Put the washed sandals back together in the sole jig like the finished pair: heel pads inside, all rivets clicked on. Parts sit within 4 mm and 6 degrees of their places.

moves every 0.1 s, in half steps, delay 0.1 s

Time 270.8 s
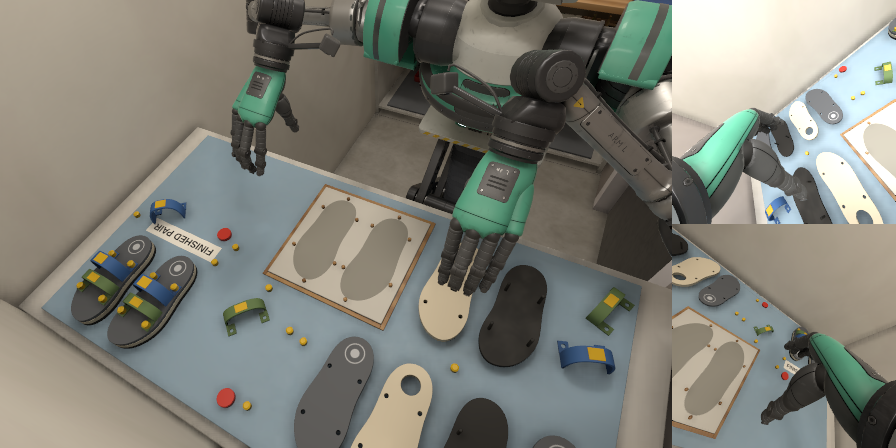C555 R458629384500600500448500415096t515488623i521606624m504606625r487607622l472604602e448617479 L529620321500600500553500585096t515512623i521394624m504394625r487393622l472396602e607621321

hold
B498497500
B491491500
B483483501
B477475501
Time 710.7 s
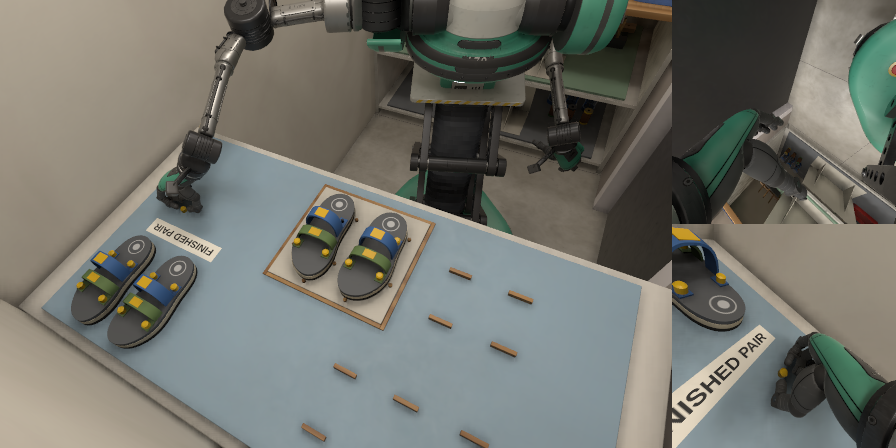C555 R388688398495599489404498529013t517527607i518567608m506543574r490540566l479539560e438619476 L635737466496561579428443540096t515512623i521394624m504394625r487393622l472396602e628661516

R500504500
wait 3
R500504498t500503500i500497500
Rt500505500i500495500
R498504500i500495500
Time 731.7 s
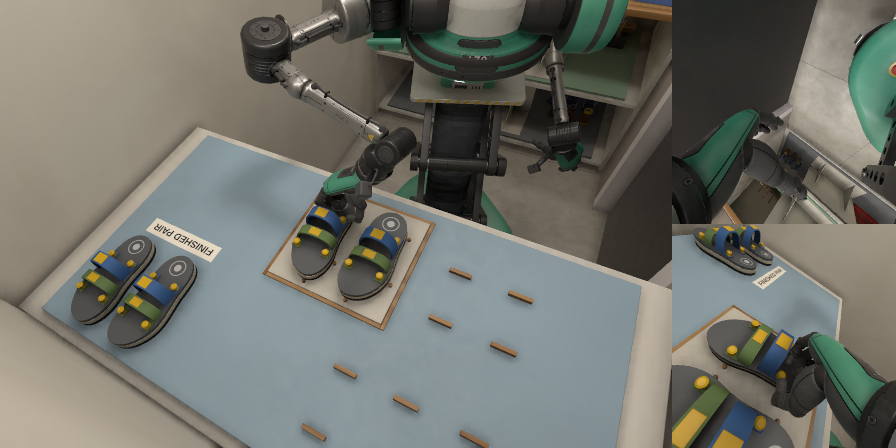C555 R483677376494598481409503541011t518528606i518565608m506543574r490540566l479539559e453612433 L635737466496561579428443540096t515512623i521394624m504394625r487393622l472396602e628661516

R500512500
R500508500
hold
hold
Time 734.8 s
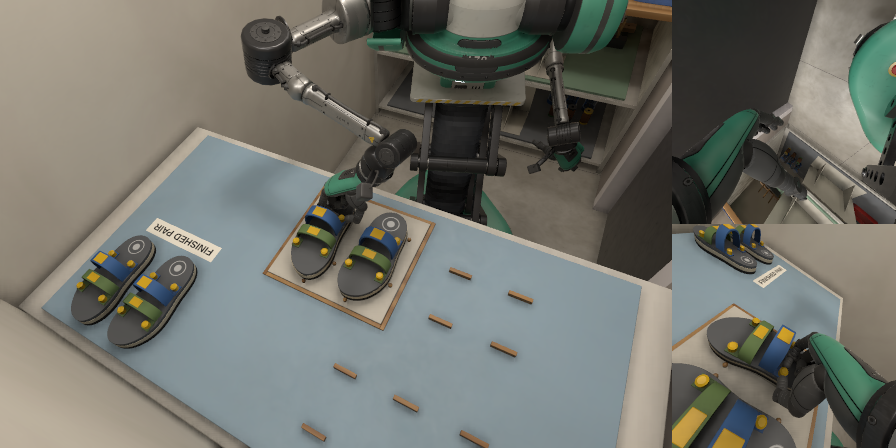C555 R483677375494598481409503541005t518532606i518560609m506544564r490542557l478541552e453613433 L635737465496561579428443540096t515512623i521394624m504394625r487393622l472396602e628661516

R500508502
R500510502
R498508500t500502499i501496498
Rt500501499i500499499
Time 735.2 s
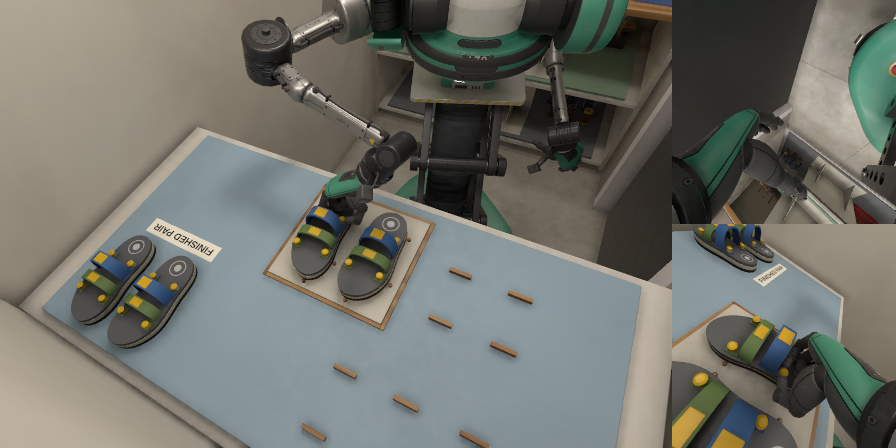C555 R483679376494598481409503541005t518532607i518560608m506544564r490542557l478541552e453613433 L635737466496561579428443540096t515512623i521394624m504394625r487393622l472396602e628661516

Rt500499500i500501500
Ri500502500
Rt500497500i500503500
Rt500497500i499503500
Rt500495501i499504500
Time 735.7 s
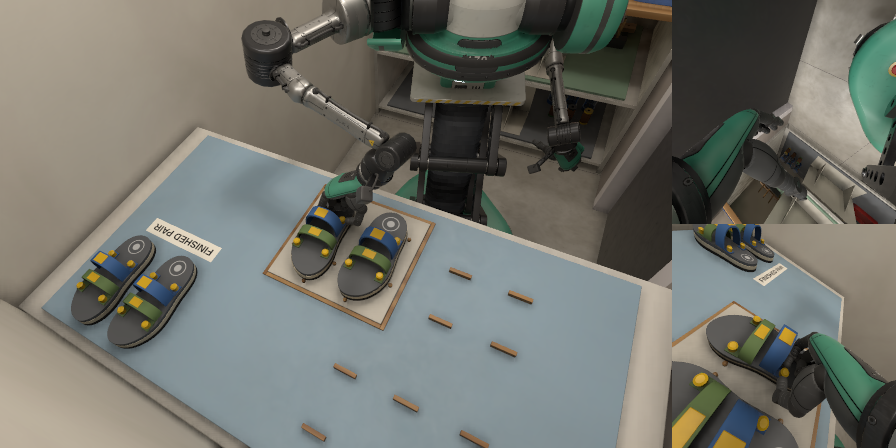C555 R483679376494598481409503541008t518530607i518562608m506544564r490542557l478541552e453613433 L635737466496561579428443540096t515512623i521394624m504394625r487393622l472396602e628661516

Rt500498500i499504500m500499503r500500502l500499502
Ri500502500m500500506r501498503l501498503
Rt500501499m500499507r500499506l500499502
Rm500500506l501498503
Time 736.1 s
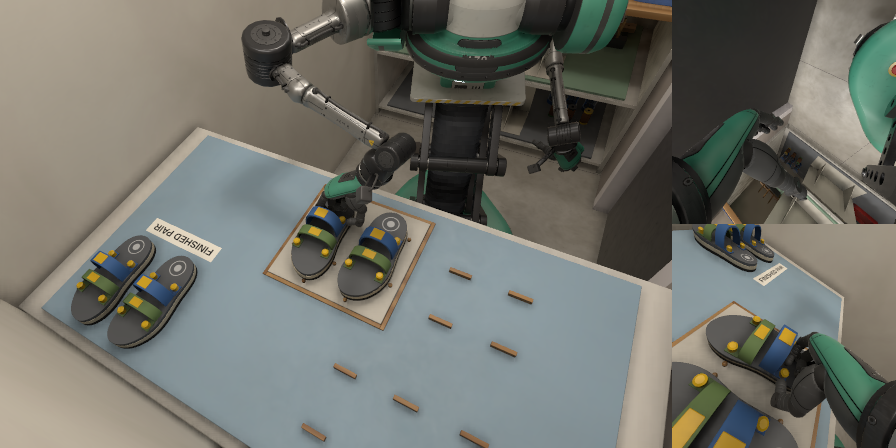C555 R483679376494598481409503541013t518527607i517566608m506544568r490540560l479540554e453613433 L635737466496561579428443540096t515512623i521394624m504394625r487393622l472396602e628661516

Rm500500504r500500504l501498503
hold
Rm500500502r500500502l500500502
R502494502m500500501
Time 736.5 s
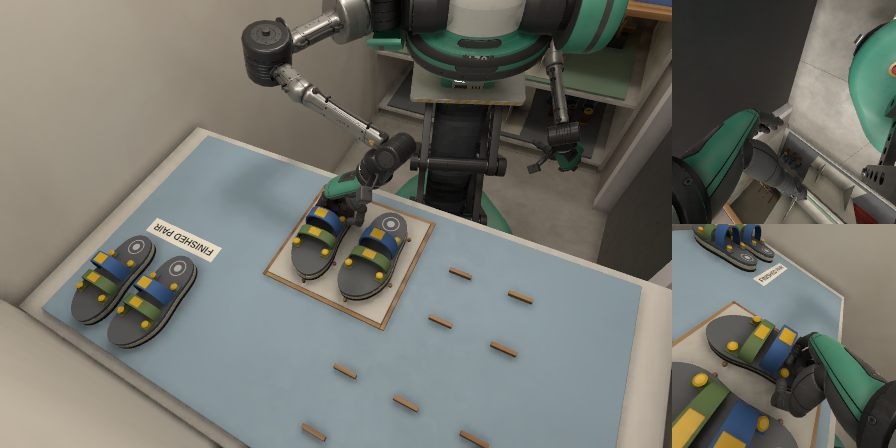C555 R483679376494598481409503541012t518528606i518566608m506544574r490540565l479538558e453613433 L635737466496561579428443540096t515512623i521394624m504394625r487393622l472396602e628661516

R503488504
R505480507l500501501e500486502
R507476511e500474502
R506474515500498500500e497470508
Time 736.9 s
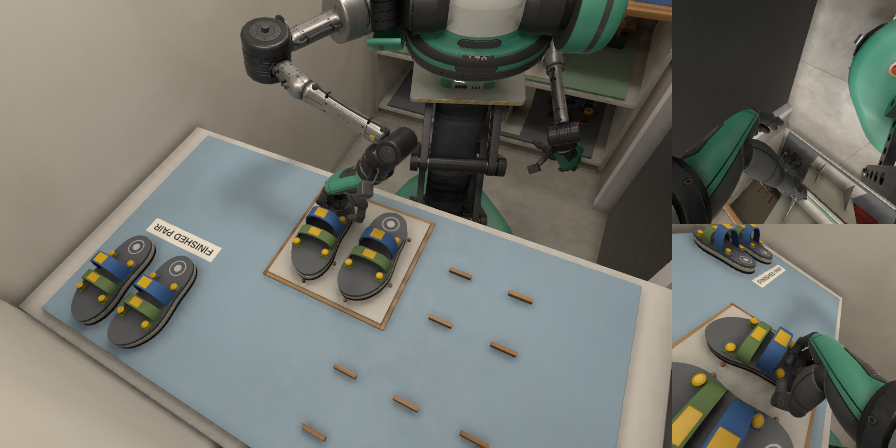C555 R484675377494598481409503541012t518528606i518566608m506544574r490540566l479539559e453610434 L635737466496561579428443540096t515512623i521394624m504394625r487393622l472396602e628661516

R506476515500494498500e495478511
R503476512498492498500
R500486514500494498500
hold
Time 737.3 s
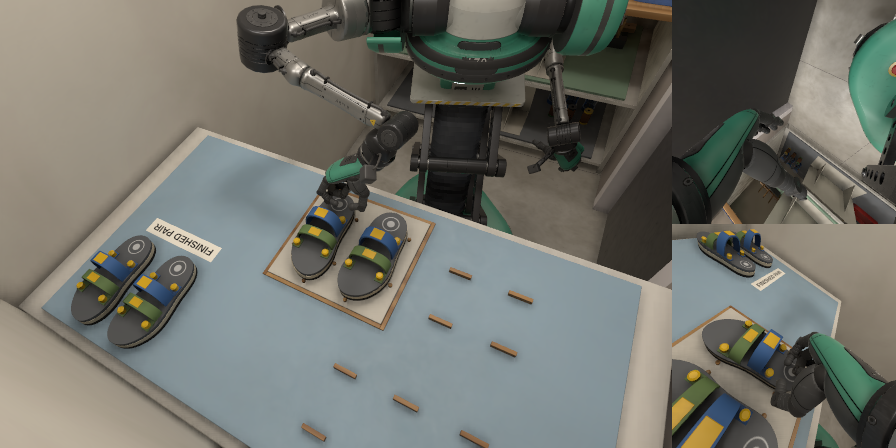C555 R485671380496598480407504537012t518528606i518566608m506544574r490540566l479539559e451607437 L635737466496561579428443540096t515512623i521394624m504394625r487393622l472396602e629661516

hold
hold
hold
R487492509502494500500
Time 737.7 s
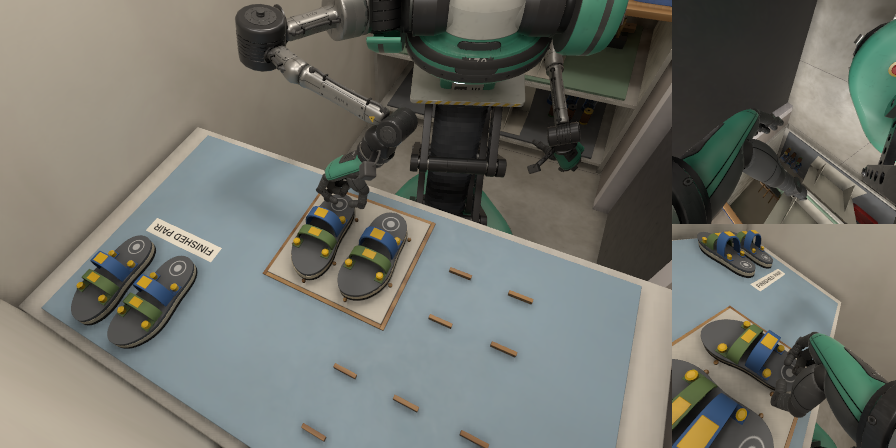C555 R485671380497598481407504537012t518528606i518566608m506544574r490540566l479539559e451607437 L635737466496561579428443540096t515512623i521394624m504394625r487393622l472396602e628661516

R471482521502488498500
R456474533504482498500
R447470542506478501500t500499500i500502499
R445472540506472501500
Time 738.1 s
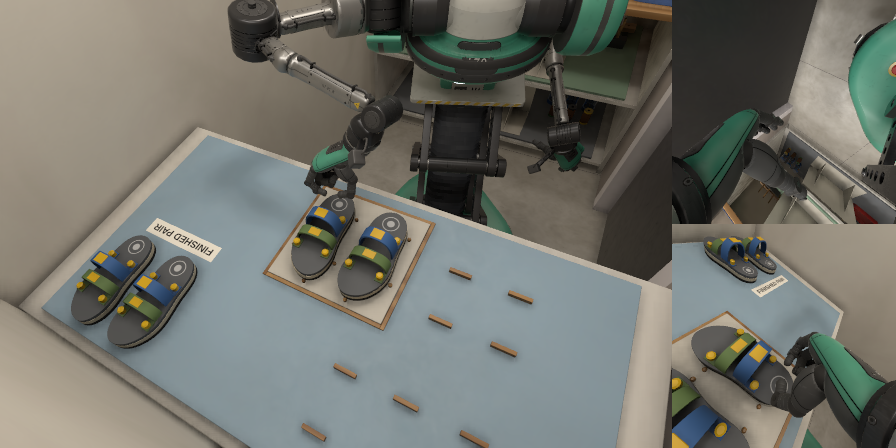C555 R476666387499599483403504525012t518528606i518566608m506544574r490540566l479539559e444607449 L635737466496561579428443540096t515512623i521394624m504394625r487393622l472396602e628661516

R446476534506468501500t499498500i499502500
R444480530506468503500t499498500i499502500
R442482527506468503500t499497500i499503500e482516586
R442486529506468503500t500497500
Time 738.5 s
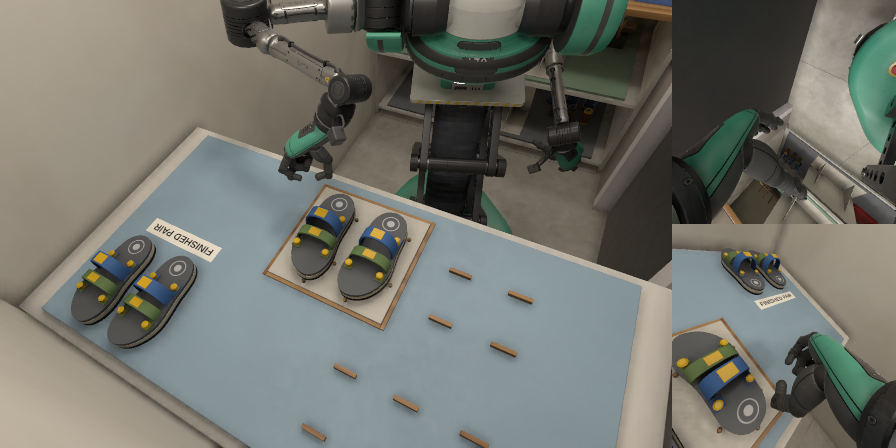C555 R464661393502599488400502502016t517525606i517569608m506544574r490540566l479539559e439611467 L635737466496561579428443540096t515512623i521394624m504394625r487393622l472396602e628661516

R442486531506468503500t500497500i500502500
R446490532506468503500t500496500i500504500
R449486526504468502500i500503500
R453490525502468502500t499494501i499506500e509542578
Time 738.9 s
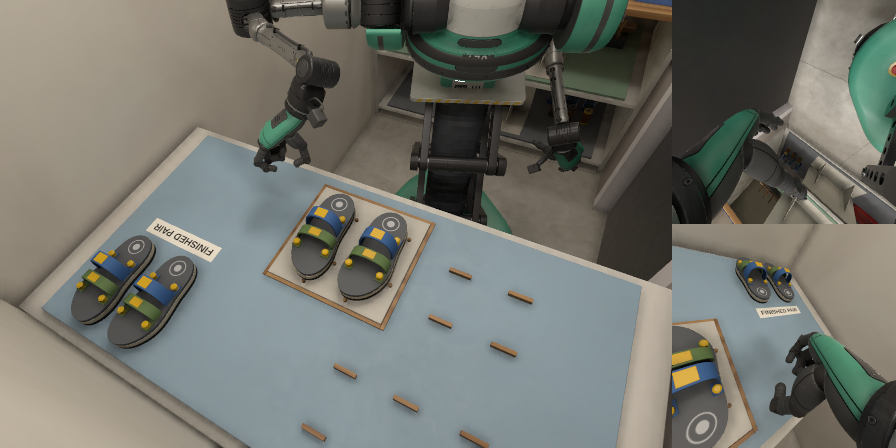C555 R452659400503600492403501478023t517520606i517573608m506544574r490540566l479539559e438617486 L635737466496561579428443540096t515512623i521394624m504394625r487393622l472396602e628661516

R453494525502468502500t499498500i499502500e513544574
R455496525502468502500t498493504i498507504e518542569
R455492523502468502500t500498500i500502500
R455494523502468502500t499493507i499507507
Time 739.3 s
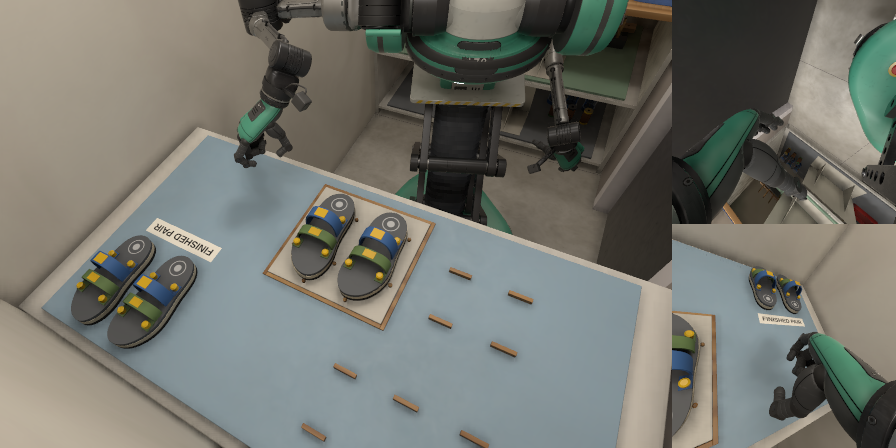C555 R443657405504600494411501455032t515515609i515579610m506544574r490540566l479539559e441625500 L635737466496561579428443540096t515512623i521394624m504394625r487393622l472396602e628661516

R453498523502468502500t500497504i500503504
R453496521500468504500t499493510i499508512
R453494521500466502500t500496507i500502503
R453494523502466502500t500496507i500506508e521526531
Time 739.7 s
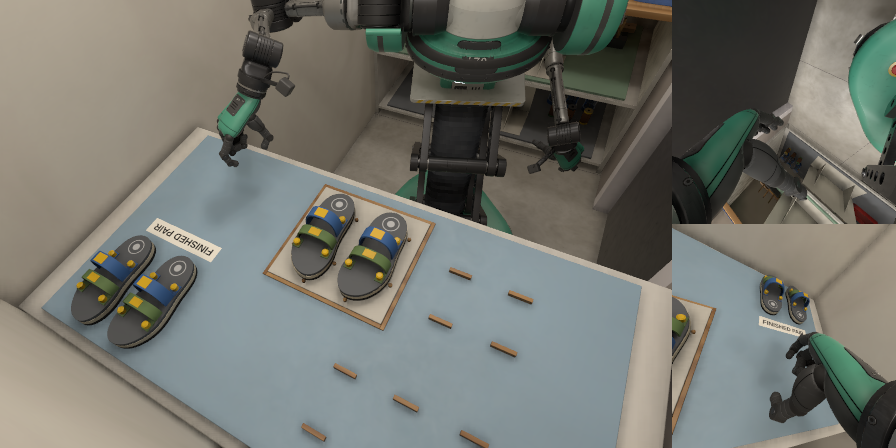C555 R433656409503600496424500435042t515508618i515587620m506544574r490540566l479539559e446630510 L635737466496561579428443540096t515512623i521394624m504394625r487393622l472396602e628661516

R455494523502468502500t500497504i500501502
R455494525502468502500t500494505i500506505
R455494525502468504500t500498503i500501502
R453496525502468504500t502495502i500506502
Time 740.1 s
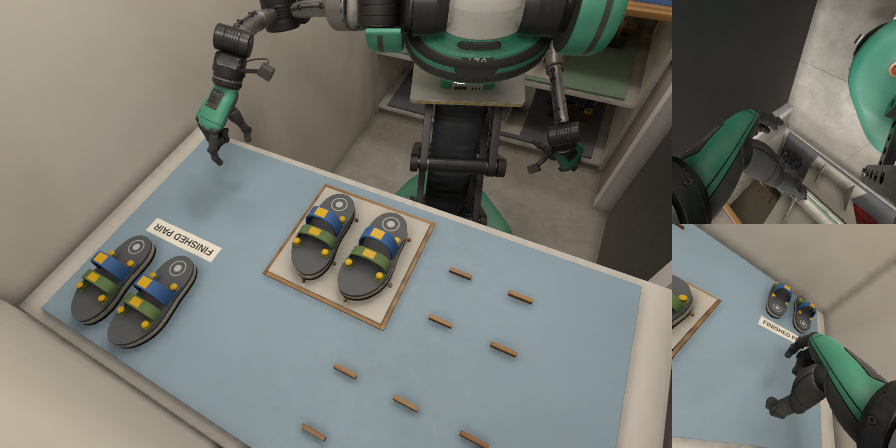C555 R423655415502600498442500419050t515502624i515592625m506544574r490540566l479539559e450634515 L635737466496561579428443540096t515512623i521394624m504394625r487393622l472396602e629661516

R453496523502468502500t500499500i500500501
R451494522502466502500t499493500i500505500e502508498
R453492521502468502500t499498500i501501500e499508494
R464494516500474502500t500493500i501507500
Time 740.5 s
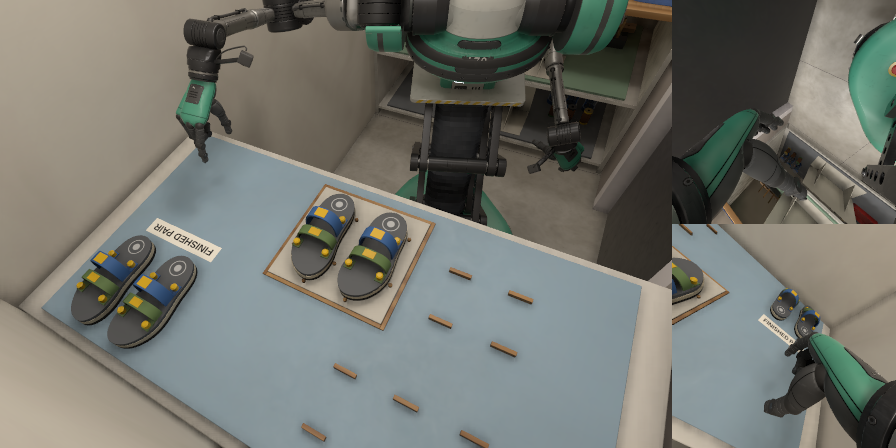C555 R412654419501600499463500407057t515498625i515596625m506544574r490540566l479539559e450635515 L635736466496561579428443540096t515512623i521394624m504394625r487393622l472396602e628661516

R476498511500482502500t500490498i500510498
R487496507500490502500i500508498
Rt500495499
hold
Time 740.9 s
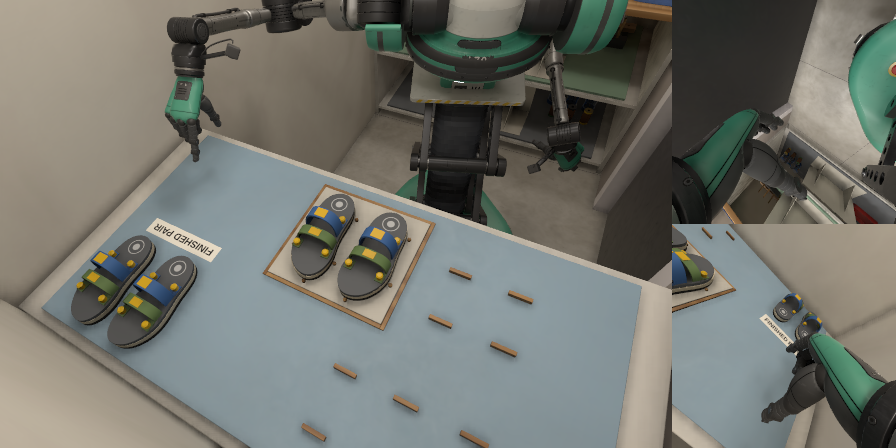C555 R409654421500600499472499404070t515488623i515603625m506544574r490540566l479539559e450635515 L635737466496561579428443540096t515512623i521394624m504394625r487393622l472396602e628661516

hold
hold
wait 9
R510500485502500498500t500502501i500499500
R522500468504502498500t500504501i500496501
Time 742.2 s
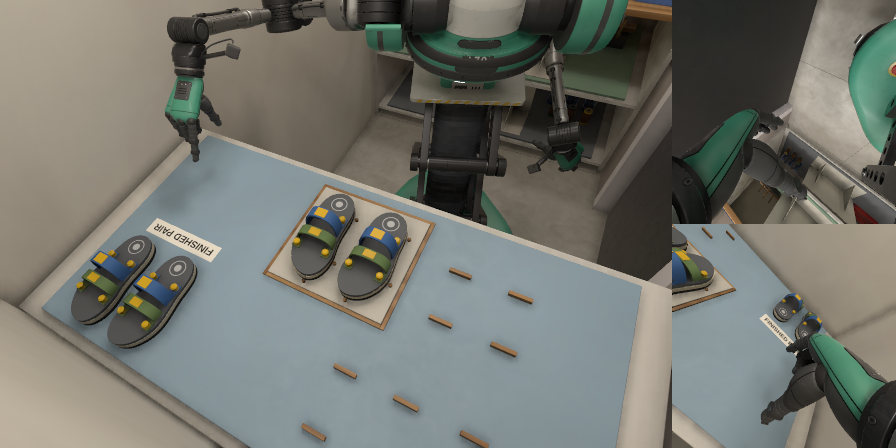C555 R409654421500600500471500404070t515488623i515603624m506544574r490540566l479539559e449634514 L635737466496561579428443540096t515512623i521394624m504394625r487393622l472396602e629661516

R532502449506504499500t500501500i500498500
R540506434506504499500t500506501i500496500
R547504427504504498500t500510501i500495499
R549502425504504498500t500504501i500503499
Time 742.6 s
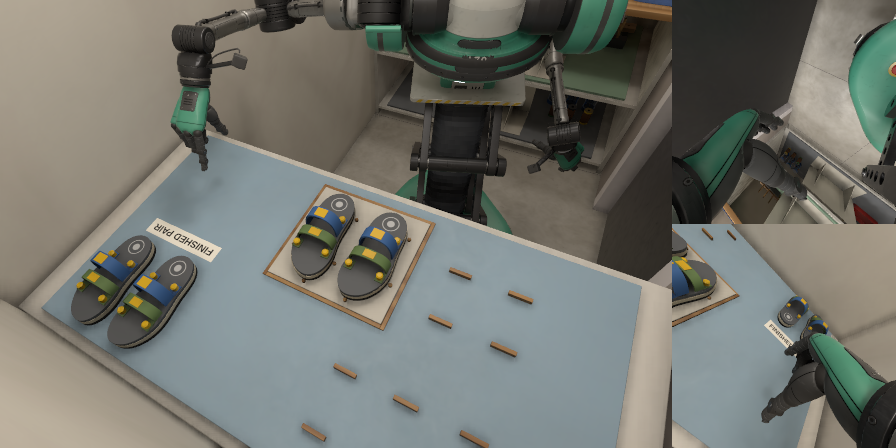C555 R417654409501600504469504405061t515492624i515594627m506544574r490540566l479539559e444628507 L635737466496561579428443540096t515512623i521394624m504394625r487393622l472396602e628661516

R549498427506504497500t500505501i500501500m500500498r500500498l500500498
R547496427506504497500t500498499i500502499m500500501r500500501l500500501
R545498425504506498500t500505499i500493499m500500501r500500501l500500501
R546500421504506498500t500507499i500494499m500500501r500500501
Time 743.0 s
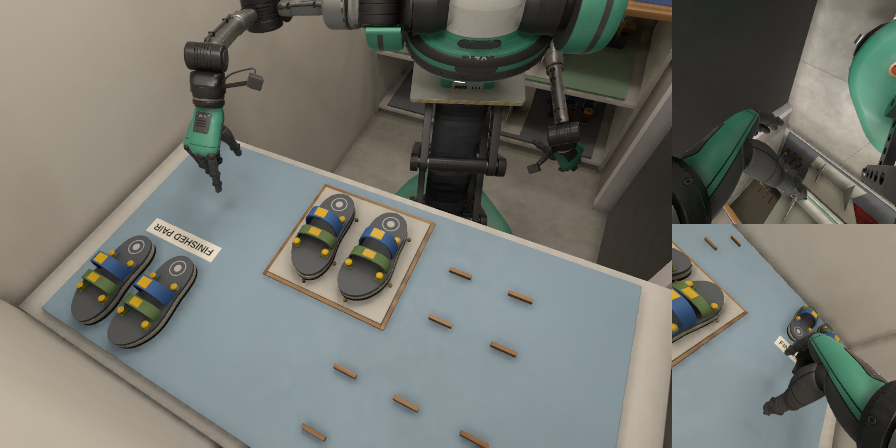C555 R427654394504600508466509406056t515498625i515594627m506543574r490540566l479539559e439620493 L635737466496561579428443540096t515512623i521394624m504394625r487393622l472396602e628661516

R549500423504504498500t500509499
R551498426504504498500t500511500i500495499
R547500427504504498500t500511500i500490500
R545502427504504498500t500511500i500489500e506462418 Le502500500
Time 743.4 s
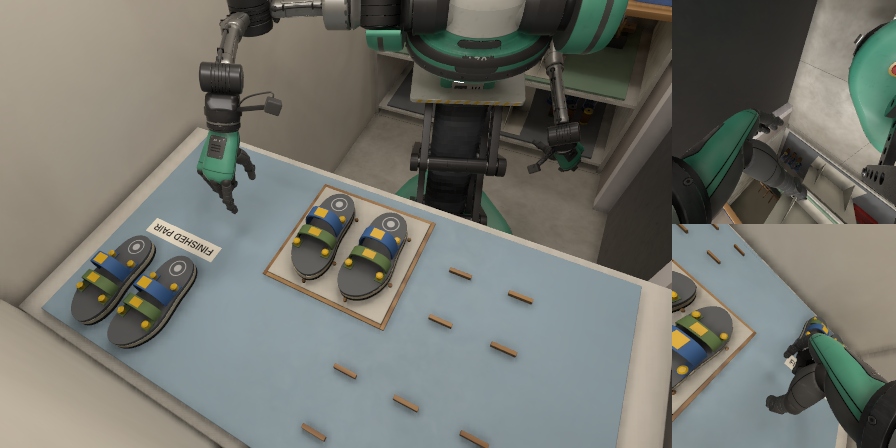C555 R437654377505599512463513408040t515510624i515586626m506544574r490540566l479539560e438613476 L635737466496561579428443540096t515512623i521394624m504394625r487393622l472396602e628661516

R547504427506504499500t500510500i500489500
R547506429504504498500t500509500i500488500
R545516431504504497500t500508500i500487500
R543522431504504497500t500509500i500487500
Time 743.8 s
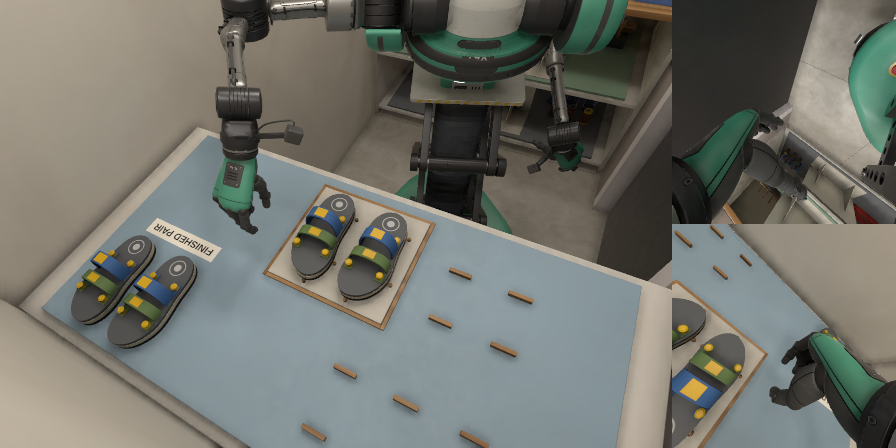C555 R447656362507598517461518410021t515522625i515572626m506544574r490540566l479539560e441606459 L635737465496561579428443540096t515512623i521394624m504394625r487393622l472396602e629661516

R544528435504504497500t500510500i500493500
R546532439504504498500t500504500i501493500
R545536441504504498500t500504500i501493500
R545540443504504498500t500504500i501493500e541498430
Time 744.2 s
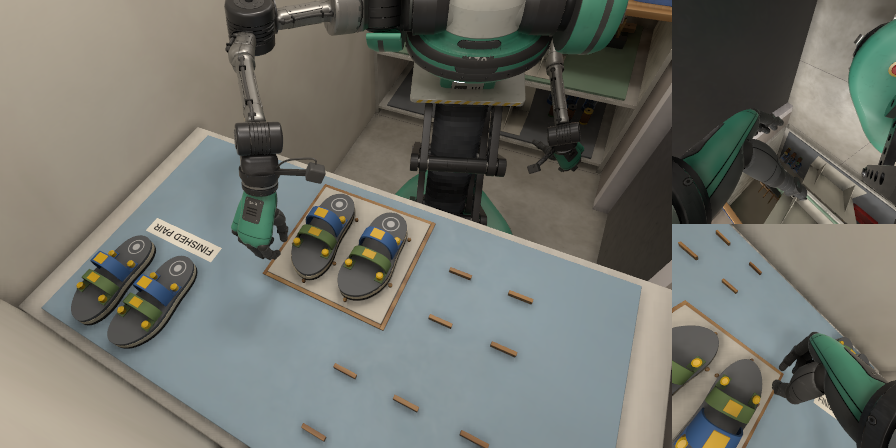C555 R457662348510597521458523412006t515531625i516560626m506543574r490540566l479539560e448606442 L635737466496561579428443540096t515512623i521394624m504394625r487393622l472396602e629661516

R536550454504504498500t500505500i501493500e535508444
R526554469t500505500i501494499e525516461
R514558486t500505500
R504542497t500505500
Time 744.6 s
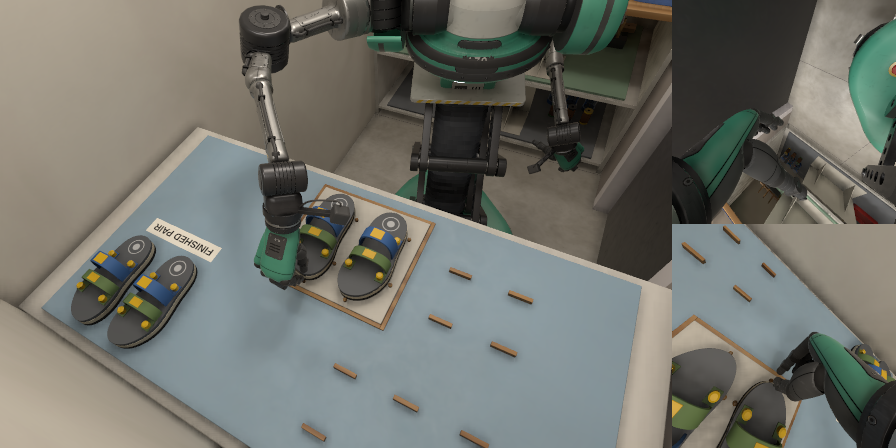C555 R464673340512597524457526414000t515536625i517552626m506543574r490540566l479539560e454608433 L635737465496561579428443540096t515512623i521394624m504394625r487393622l472396602e629661516

R500528504t500506500
R500508502t500503499i500498500
Rt501507497i501493498m500500498r500500498l500500499
R500500500t501511496i502488496m500500497r500500497l501500497
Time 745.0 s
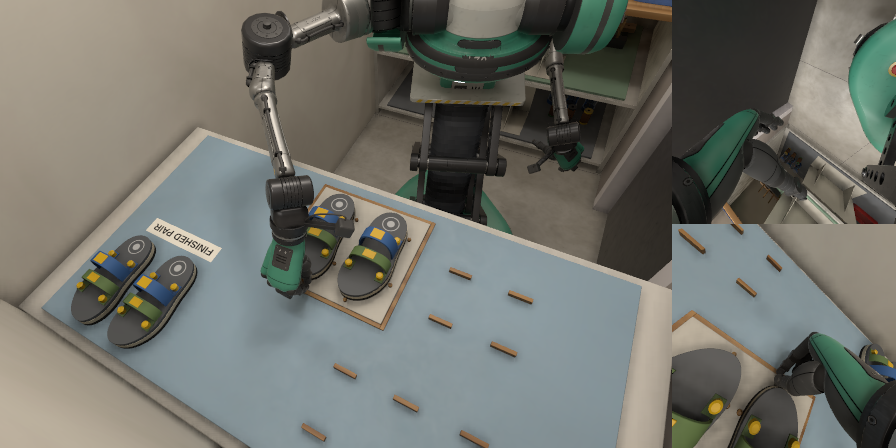C555 R464678340511597523457526413000t515540625i517552626m506544574r490540566l479539560e454610433 L635737466496561579428443540096t515512623i521394624m504394625r487393622l472396602e629661516

Rt501512496i502487495m500500497r500500497
R500502502t501512496m500500497r500500497l501501497
R500504504m500500497r500500497l501500497
R499502506m500500497r500500497l500500498
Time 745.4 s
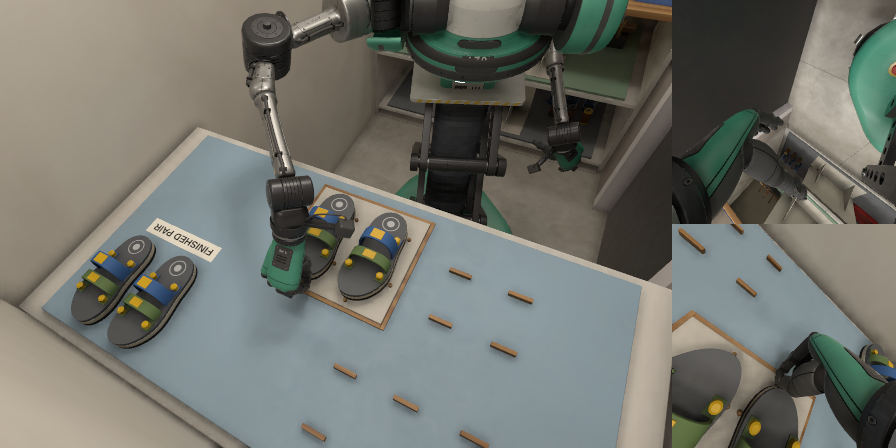C555 R464679340511597523457525413000t515540624i517550625m506544570r490540562l479540556e453610433 L635737466496561579428443540096t515512623i521394624m504394625r487393622l472396602e629661516

R499500506m500500497r500500497l500500498
R500500504m500500497r500501497l500500498
Rm500500497l500501498
R500500502m500500497r500501498l500501498
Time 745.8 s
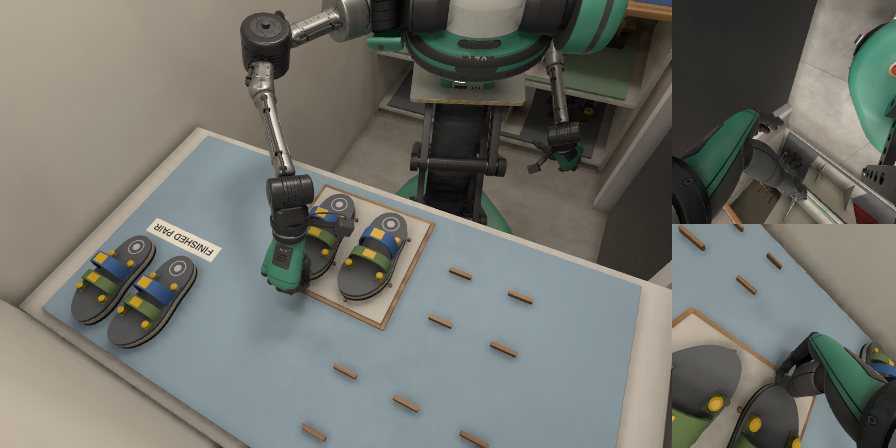C555 R464679341511597523457525413000t515540624i517550625m506544566r490541559l479540553e453610434 L635737466496561579428443540096t515512623i521394624m504394625r487393622l472396602e629661516

Rr500501498
Rm500501498l500501499
Rr500501499l500501499
Rm500501499r499501499l500501499
R500500502r499501499
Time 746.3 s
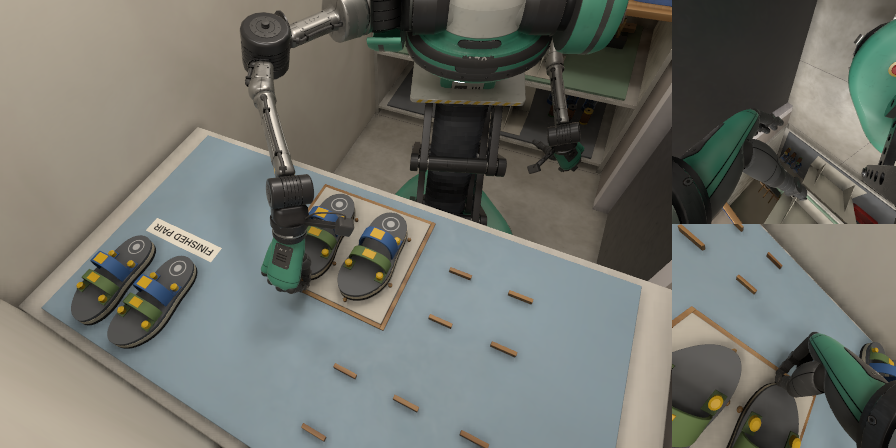C555 R464679341511597523457525413000t515541624i517550625m506545563r490542556l478542551e453610434 L635737465496561579428443540096t515512623i521394624m504394625r487393622l472396602e629661516

R502500504
Rr500501500
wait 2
R500500504
hold
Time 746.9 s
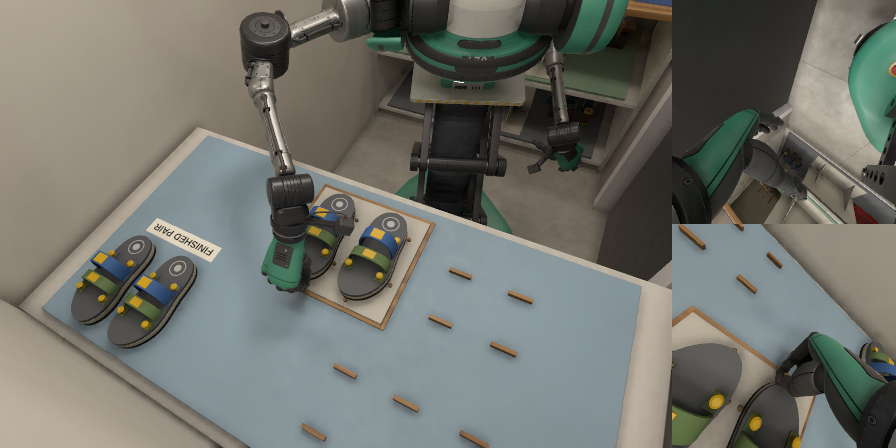C555 R464679341511597523457525413000t515541624i517551625m506545563r490543556l478542551e452610434 L635737465496561579428443540096t515512623i521394624m504394625r487393622l472396602e629661516

hold
hold
R506502497
R515502490
R533500480
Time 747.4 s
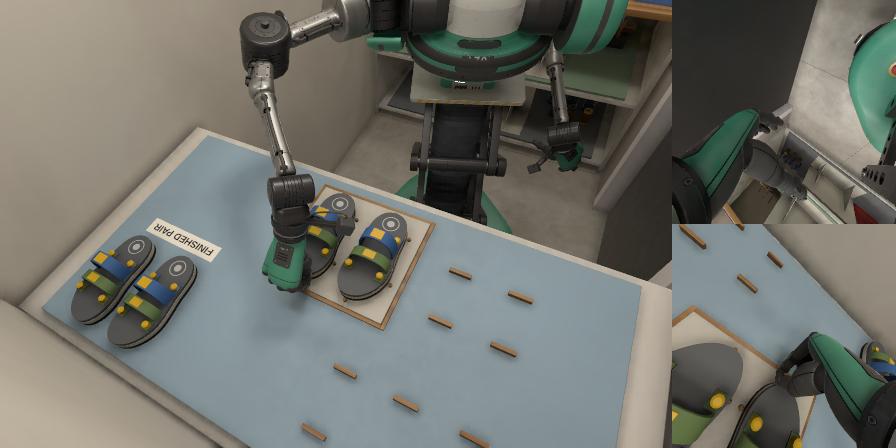C555 R465679341511597523457526413000t515541624i517551625m506545563r490543556l478542551e453610433 L635737466496561579428443540096t515512623i521394624m504394625r487393622l472396602e629661516

R548498471
R548498471
R539498476500500500500e525494473
R526498487
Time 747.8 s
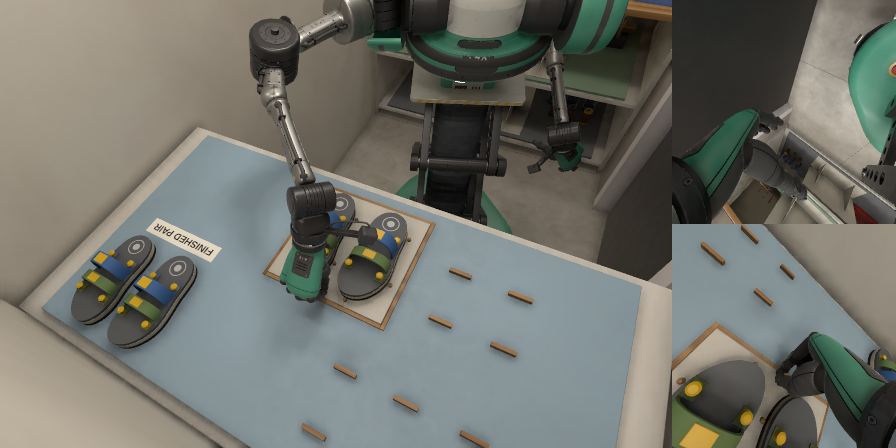C555 R475679335511597523457526414000t515541624i517551625m506545563r490543556l478542551e459610427 L635737465496561579428443540096t515512623i521394624m504394625r487393622l472396602e629661516

R517498494
hold
hold
R500498500
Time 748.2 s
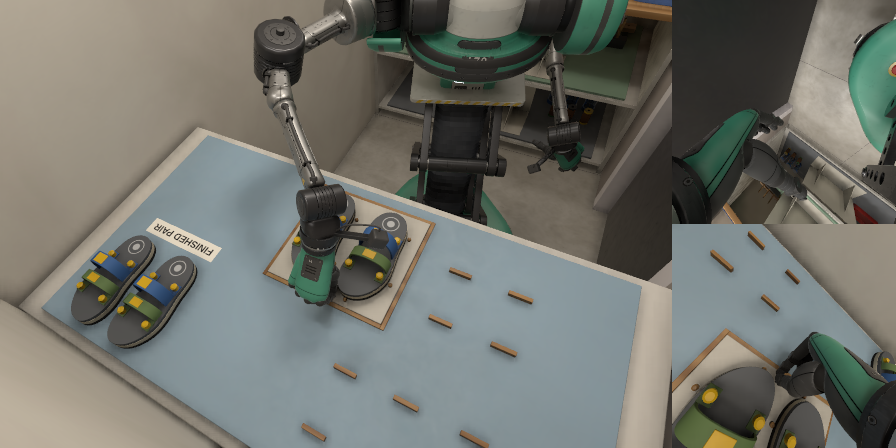C555 R477679334512597523457526414000t515541624i517551625m506545563r490543556l478542551e460610426 L635737466496561579428443540096t515512623i521394624m504394625r487393622l472396602e629661516

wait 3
R502500500
R504500500
R506498503
R505498505
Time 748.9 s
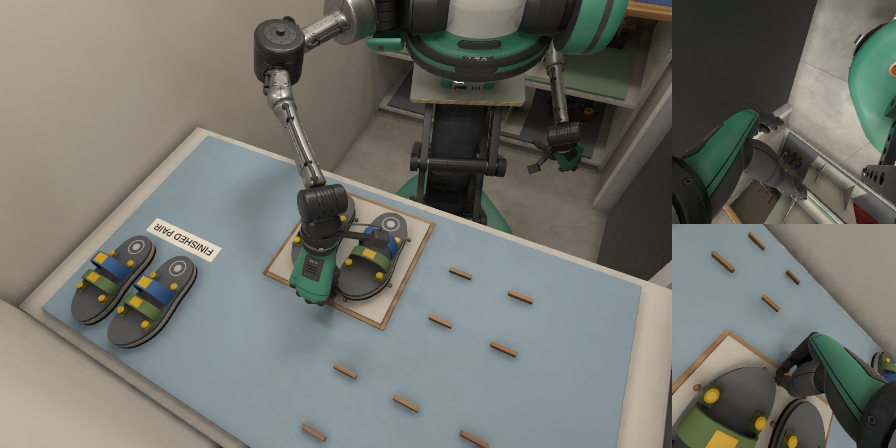C555 R478679335512597523457526414000t515541624i517551625m506545563r490543556l478542551e460610426 L635737466496561579428443540096t515512623i521394624m504394625r487393622l472396602e629661516

R503498504
R504500502
hold
hold
hold
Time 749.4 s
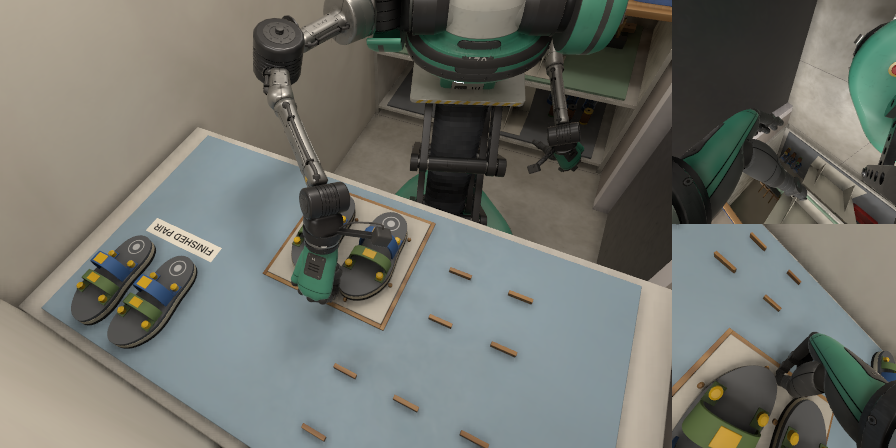C555 R478679335512597523457526414000t514541624i517551625m506545563r490543556l478542551e460609426 L635737466496561579428443540096t515512623i521394624m504394625r487393622l472396602e629661516

hold
R504500500
hold
R504500500
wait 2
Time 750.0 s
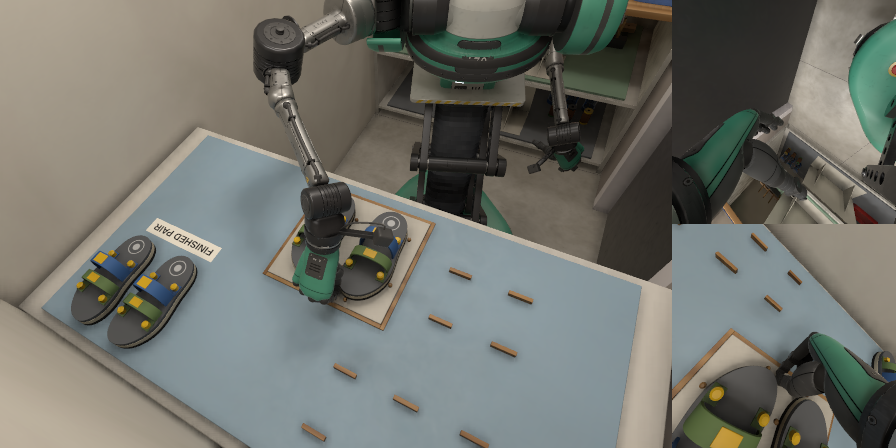C555 R479679335512597523457526414000t514541624i517551625m506545563r490543556l478542551e460609426 L635737466496561579428443540096t515512623i521394624m504394625r487393622l472396602e629661516

hold
R498500502t503521491i503478490m500500501r500500501l500500501
R492496499t506534482i507466479r500499501
R488486497t507539476i508460473
R486474496t506533483i506468481
R480454500t508529486i506472484
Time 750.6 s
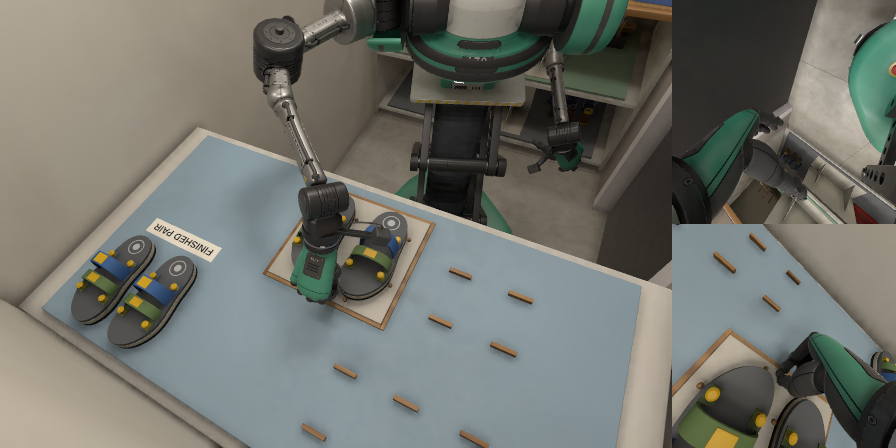C555 R477677335512597523457526414000t510545622i518546624m506545564r490542557l478542552e459609426 L635737466496561579428443540096t515512623i521394624m504394625r487393622l472396602e629661516

R471438505t508511496i501493496l501499501
R464438518498500500500t508504499i500501500m500500502r500500502
R456448535498498502500t507495503i498509504m500498506r500497504l501498503e468476545
R450458550496496502500t506484505i496521506m500498509r500499505l501498506
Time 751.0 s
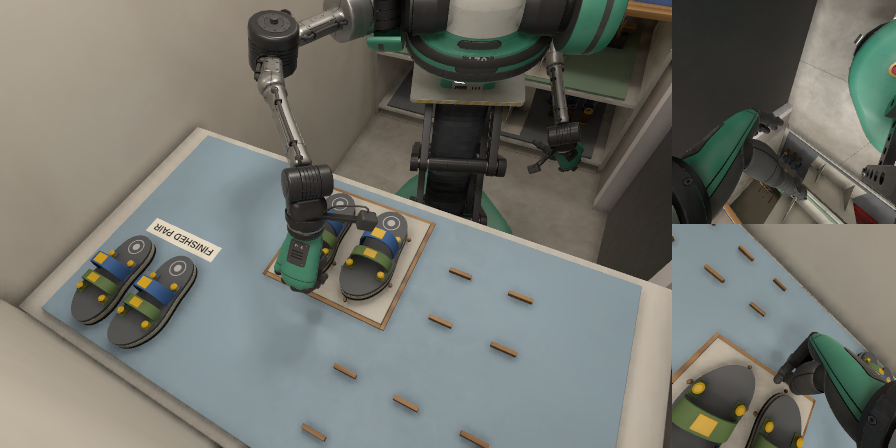C555 R471666337511597522457525413000t509552619i519537620m506545564r490542558l478541553e455605433 L635737465496561579428443540096t515512623i521394624m504394625r487393622l472396602e629661516

R445464560496496502500t506487505i497517506
R442474564496496502500t507482504i497522505m500500505r500500502
R443470558494496503500t507487504i497517505r500500502l500500502
R445474558496496503500t507483504i497521505r500500502
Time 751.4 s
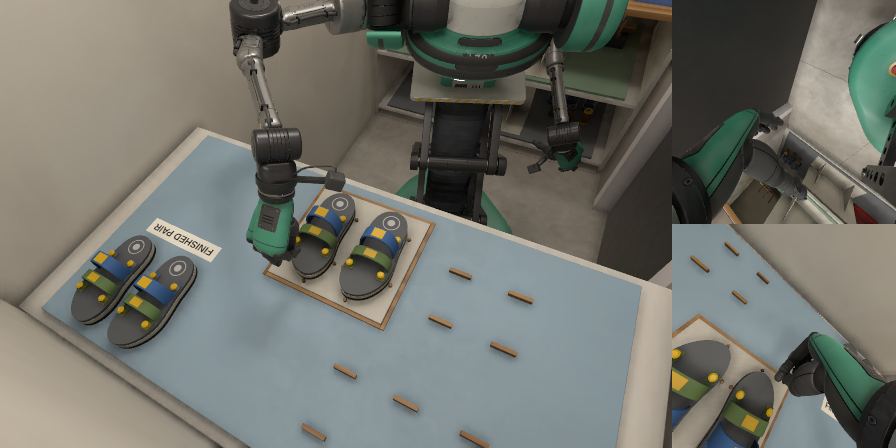C555 R459658350509598518459520411000t508546621i518545621m506543573r490541563l479539558e445604448 L635737466496561579428443540096t515512623i521394624m504394625r487393622l472396602e629661515

R446474560496496502500t507492503i498511503r500500502
R448482560496496502500t502492501i499508501r500500502
R450488561496496502500t500497500i499503500
R450494563496496502500t500493500i499507500
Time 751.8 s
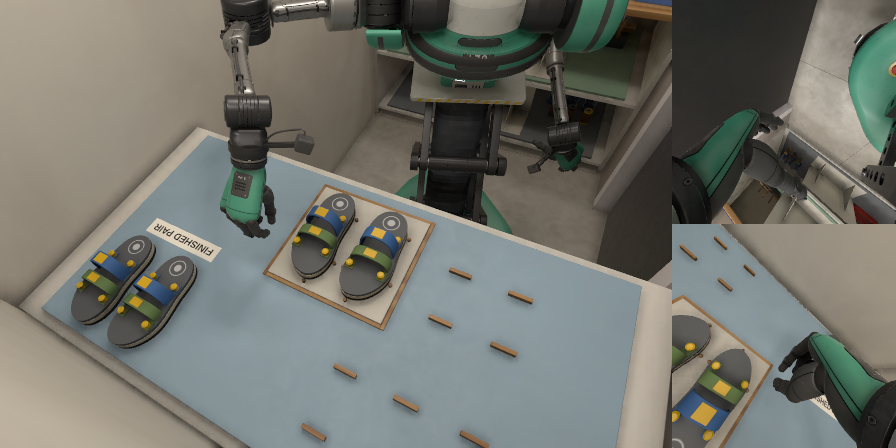C555 R447654362507599514461516409006t515532624i516562626m506544574r490541566l479539559e440608464 L635737466496561579428443540096t515512623i521394624m504394625r487393622l472396602e629661515

R450496567496496502500t500499500i500501500
R451496571496496503500t500494500i500506500
R451494573494496503500t500498500i500502500
R451494575494496501500t500493500i500507500e501540577
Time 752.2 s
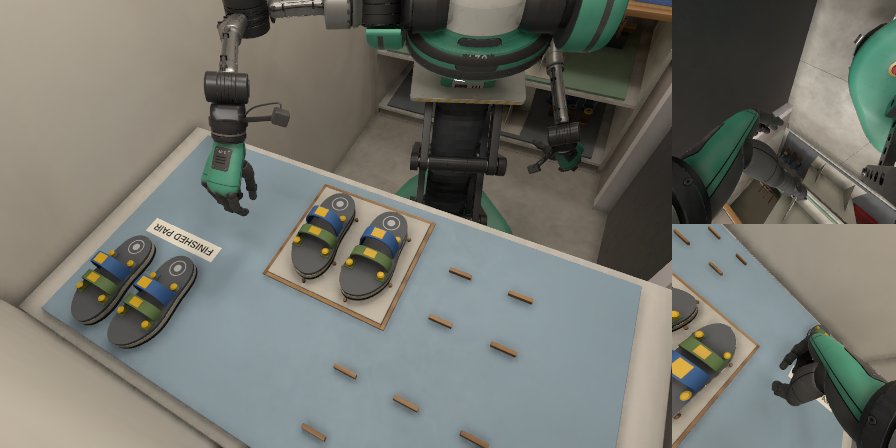C555 R436653376504599510464511407013t515527624i515566625m506544574r490541566l479539559e438614481 L635737466496561579428443540096t515512623i521394624m504394625r487393622l472396602e629661515

R451496577496496502500t500498500i500502500e507544573
R451496577496496502500t500494500i500506500e512544570
R449494574496494502500t500498500i500502500e518540567
R451496573496494502500t500493500i499507500
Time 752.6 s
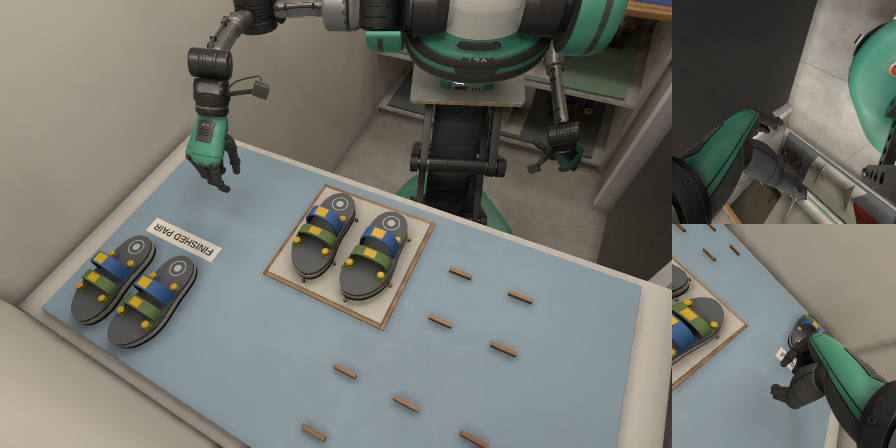C555 R425652393503600506467506406021t515522624i515572626m506544574r490541566l479539559e440623496 L635737465496561579428443540096t515512623i521394624m504394625r487393622l472396602e629661516

R452496569496496502500t500498500i499502500
R453500569496496502500t500494500i500506500
R454496565496496503500t500498500i500501500
R461496556496496503500t500493500i500506500
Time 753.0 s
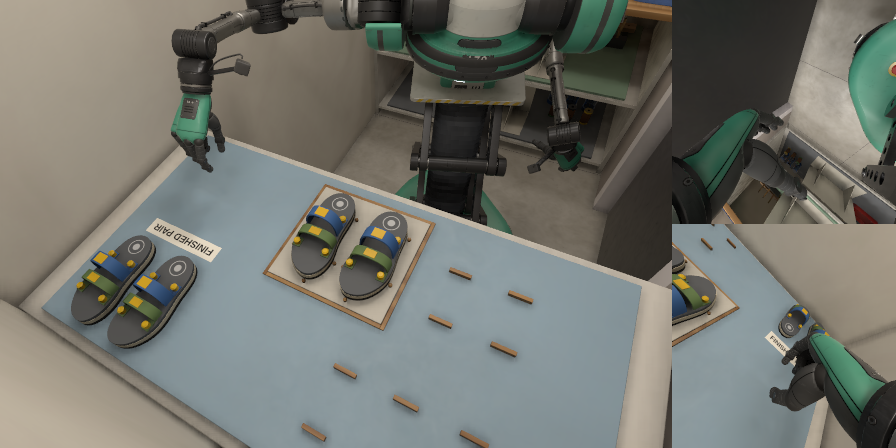C555 R415651407501600502470502405028t515517624i515577626m506544574r490541566l479539559e445630507 L635737466496561579428443540096t515512623i521394624m504394625r487393622l472396602e629661516

R473498543t500489500i500510500
R487498523t500485500i500515500
R495498505500500500500t500483500i500517500
Rt500483499i500517499
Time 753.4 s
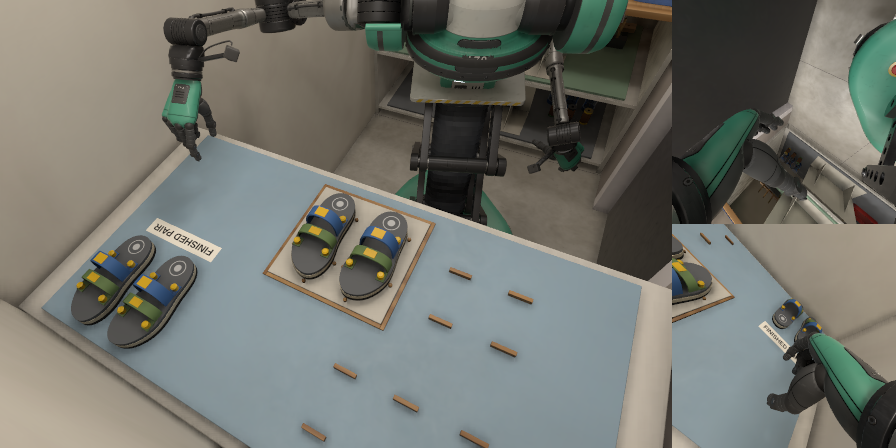C555 R410651415500600500471500404048t515504625i515590626m506544574r490541566l479539559e447632510 L635737466496561579428443540096t515512623i521394624m504394625r487393622l472396602e629661516

Rt501487498i501512498
R502500500
hold
hold
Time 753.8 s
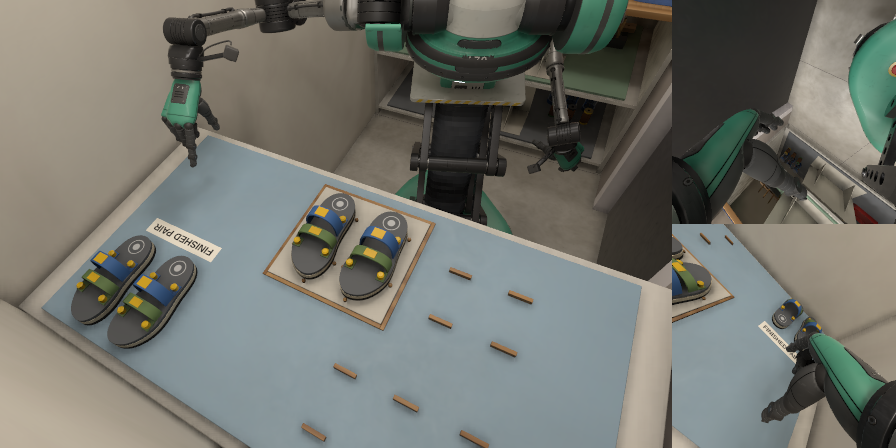C555 R410651415500600500471500404071t515489623i516605624m506544574r490541566l479539559e447632510 L635737466496561579428443540096t515512623i521394624m504394625r487393622l472396602e629661516

hold
hold
hold
hold
